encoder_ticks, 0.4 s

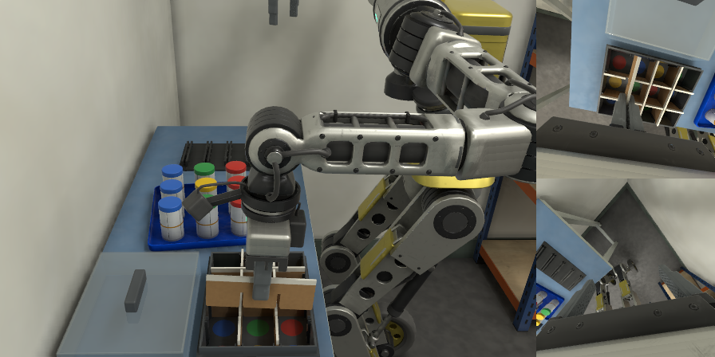R joints 110 73 -82 120 -70 110 -109, 331 -304 267, 0 0 -100, -34 -94 0, 110. L joints 104 111 -104 103 85 -87 2, 263 564 98, 7 1 -100, 16 -99 0, 2. Torso joints 377. Base. Camera 191 1054 533, 11 -87 -48, -99 -13 1
3304,2878,1112,3415,1250,3303,811,110,3236,3311,865,3223,3016,1061,2069,2,377,0,0,2048

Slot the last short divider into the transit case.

3300,2881,1109,3420,1245,3297,810,110,3258,3307,828,3213,3006,1076,2067,0,381,0,0,2048
